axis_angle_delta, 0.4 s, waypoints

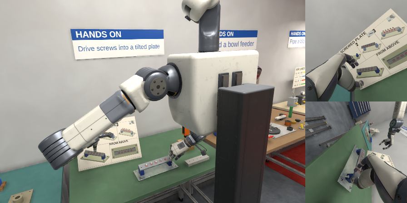R 367 -36 70, 49 8 -87, -1 100 9, 8, tips 15 30 125, 16 63 126, 6 44 74, -10 40 66, -22 39 59. L 560 397 194, 42 -3 -91, -90 7 -42, 50, tips 15 -14 124, 23 -79 126, 6 -79 125, -10 -40 66, -21 -39 59. Base. Camera -455 463 701, 88 -40 -26, -43 -90 -5

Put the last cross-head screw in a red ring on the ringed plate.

right position: 1.9 0.2 -3.5; rotation: -0.66 -0.10 0.75 4.9; gripper: 0.8; thumb: 0.0 -0.1 0.0; index: 0.0 0.0 0.0; middle: -0.1 0.0 0.0; ring: 0.0 0.0 0.0; little: 0.0 0.0 0.0
left position: 0.0 0.0 0.0; gripper: 5.0; thumb: 0.0 0.0 0.0; index: 0.0 0.0 0.0; ring: 0.0 0.0 -0.1; little: 0.0 0.0 0.0
base: 0.0 0.0 0.0
